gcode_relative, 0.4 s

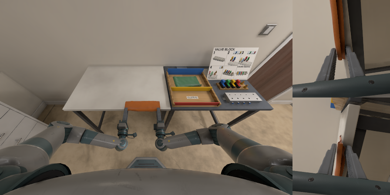R 535 -98 -7, 100 1 -3, -3 0 -100, 26. L 535 162 -5, 100 0 -4, -4 0 -100, 25. Base. Head 0 52. Camera 129 0 688, 61 0 -79, 0 -100 0

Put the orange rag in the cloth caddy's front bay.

T1 G91 G1 X-2.6 Y-0.2 Z1.6 A0.0 B0.0 C0.0 S15.4
T2 G91 G1 X-3.3 Y1.2 Z0.2 A0.0 B-0.4 C0.5 S15.0
